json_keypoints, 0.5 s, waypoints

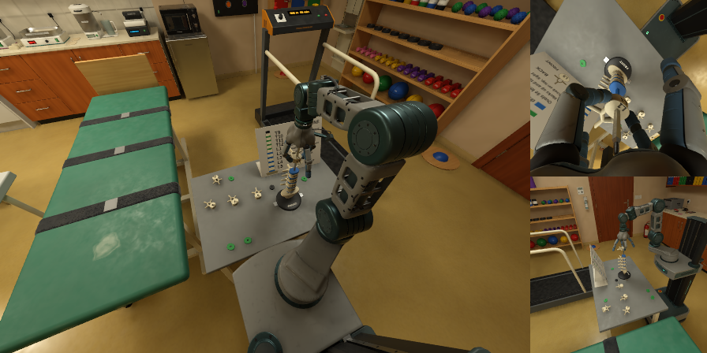R 438 -175 339, 0 0 -100, 2 100 0, 36, tips 0 -29 157, 97 0 156, 0 26 157, -97 0 156. Base. Head -22 52. Camera 10 135 858, 58 -23 -78, -37 -93 0
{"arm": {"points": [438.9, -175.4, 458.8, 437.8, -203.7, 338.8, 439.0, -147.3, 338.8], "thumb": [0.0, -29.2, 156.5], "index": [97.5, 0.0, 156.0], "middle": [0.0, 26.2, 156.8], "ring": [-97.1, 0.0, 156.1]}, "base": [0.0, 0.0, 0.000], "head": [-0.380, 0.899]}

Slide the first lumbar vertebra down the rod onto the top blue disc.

{"arm": {"points": [439.2, -175.4, 458.9, 437.0, -249.3, 338.9, 440.3, -101.7, 338.8], "thumb": [0.0, -80.3, 161.3], "index": [94.5, 0.0, 157.0], "middle": [0.0, 83.0, 161.3], "ring": [-93.9, 0.0, 157.2]}}
